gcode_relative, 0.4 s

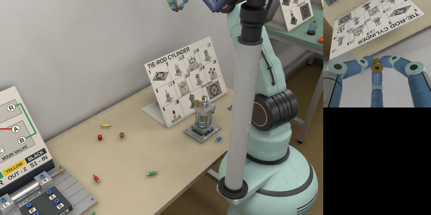R 555 -67 473, 0 0 -100, 78 63 0, 14, tips 0 -15 146, 12 7 146, -14 8 146. Base. Camera -421 741 916, 64 -47 -61, -60 -80 0

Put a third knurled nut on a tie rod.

G91 G1 X-54.7 Y0.2 Z-44.0 A-0.2 B-0.1 C11.2 S0.1
M100 (thumb) 0.0 -0.1 -0.4
M100 (index) -1.8 -1.1 0.0
M100 (middle) 0.8 -0.9 0.1
